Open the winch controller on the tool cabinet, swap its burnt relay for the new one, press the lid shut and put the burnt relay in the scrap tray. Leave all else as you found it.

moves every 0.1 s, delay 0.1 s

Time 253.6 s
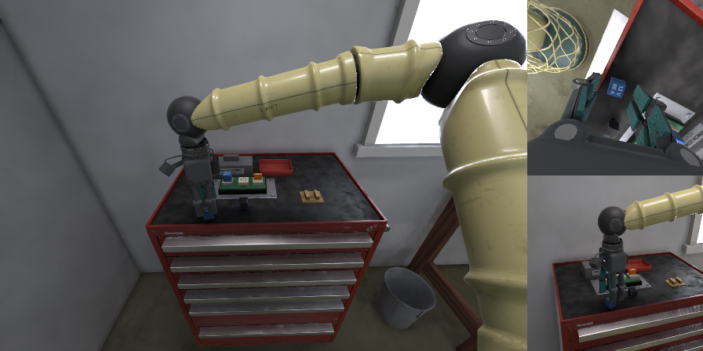C532 R463589356500600500477500597056e579506336

hold
hold
hold
R500507500500500500488
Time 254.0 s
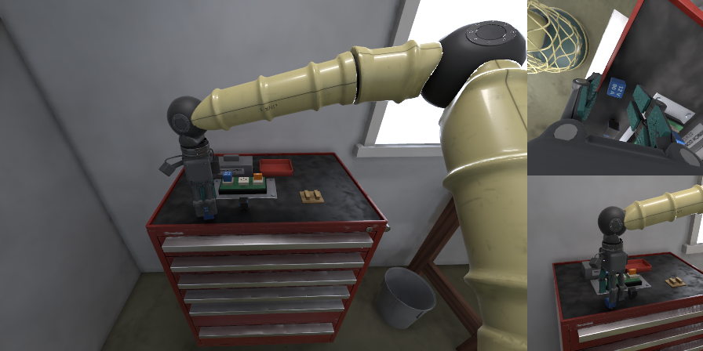C532 R463589356500600500477500597056e579506336

R500515501
R500518502
R499516501
R499509500
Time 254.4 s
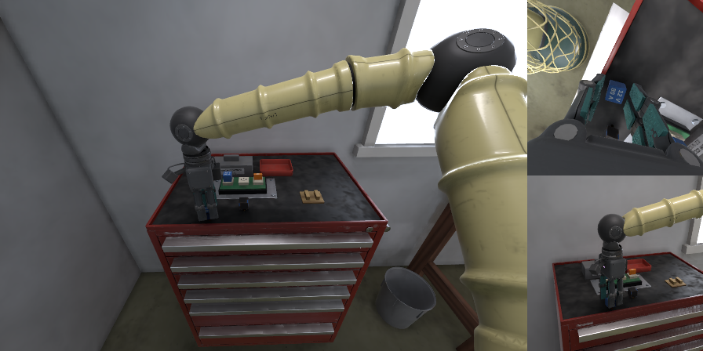C532 R463596357500600500477500597044e578509338

R500503500
hold
R500500500500500500460
R500499500500500500460
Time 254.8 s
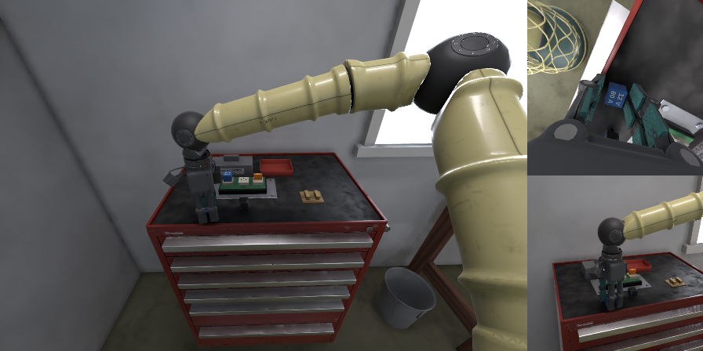C532 R463597357500600500477500597043e578509338

R500499500500500500460
R500500499500500500473
hold
hold
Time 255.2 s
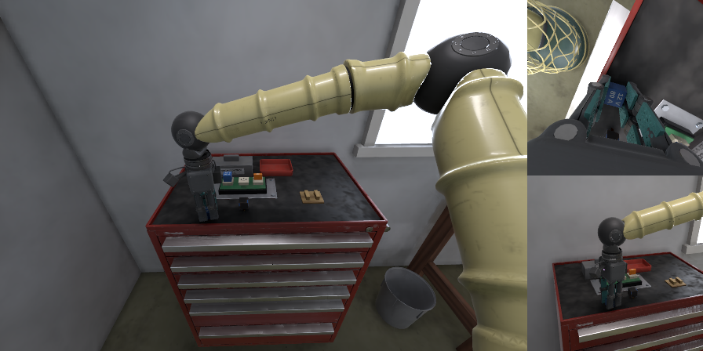C532 R463597357500600500477500597027e578509338

R500497500
R500492500
R500484501
R500476501
R500475500
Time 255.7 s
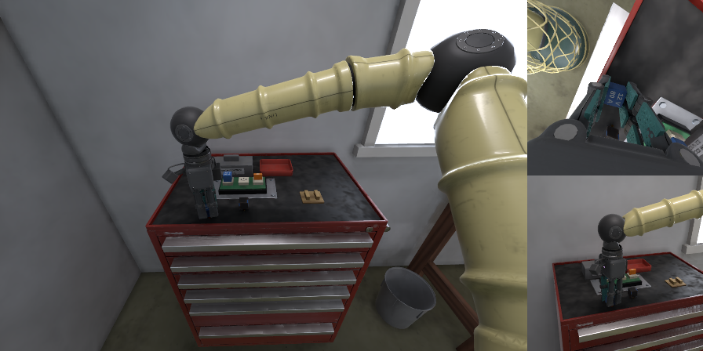C532 R463592357500600500477500597027e579507337

R499481500
R499489500
hold
hold
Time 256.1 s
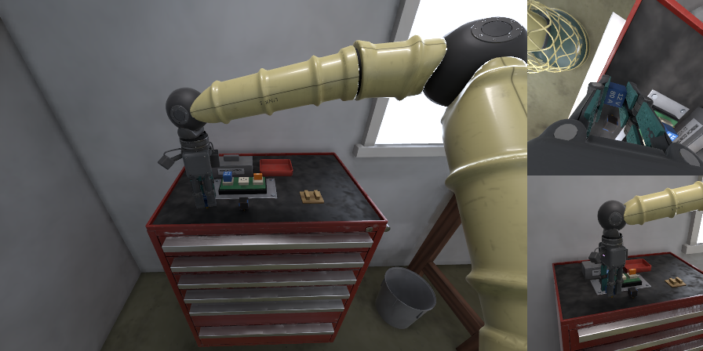C532 R463584357500600500477500597027e579505335

hold
R502497505
R506493511500501500500
R513488521500503500500
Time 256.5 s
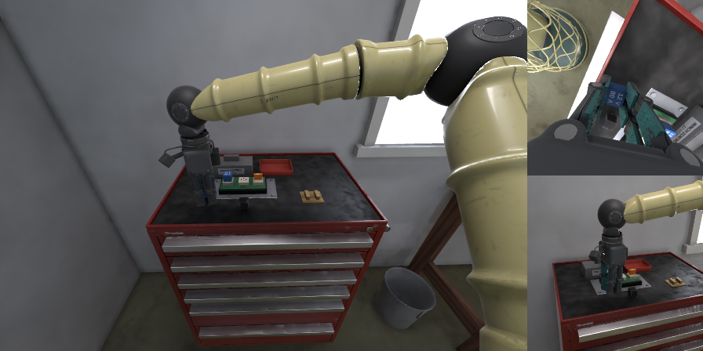C532 R464583359500600500478500598027e581506335

R519483531500505500500
R524483539500506500500
R526487543500507500500
R527493545500507500500
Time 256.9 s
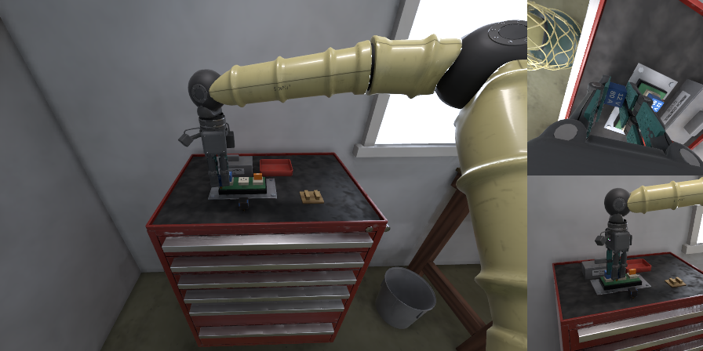C532 R475576376499600499487500599027e587507335

R525500544501507500500
R522511540501506499500
R517519533501505499500
R509521520501503500500
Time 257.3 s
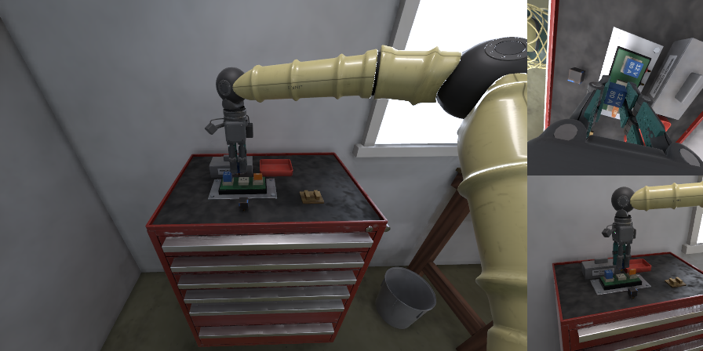C532 R484580393500600499496500600027e590512337

R503517507
R500509500
R499503499
R499501499
